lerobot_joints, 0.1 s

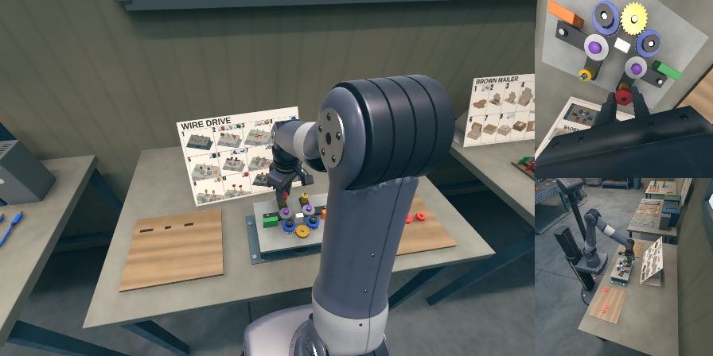R joints -2 25 95 0 60 139, 461 13 130, 0 0 -100, -68 73 0, 28. Torso joints 500. Base. Head -10 46. Camera 20 140 677, 69 -12 -72, -17 -99 0
{"j1.pos": -1.9, "j2.pos": 24.8, "j3.pos": 95.3, "j4.pos": 0.0, "j5.pos": 59.9, "j6.pos": 138.7, "grip.pos": 25, "t1.pos": 499.9, "forward.pos": 0.0, "left.pos": 0.0, "turn_left.pos": 0.0, "pan.pos": -9.7, "tilt.pos": 45.9}

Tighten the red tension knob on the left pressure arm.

{"j1.pos": -1.9, "j2.pos": 24.8, "j3.pos": 95.4, "j4.pos": 0.0, "j5.pos": 59.9, "j6.pos": 153.3, "grip.pos": 0, "t1.pos": 499.8, "forward.pos": 0.0, "left.pos": 0.0, "turn_left.pos": 0.0, "pan.pos": -9.8, "tilt.pos": 45.9}
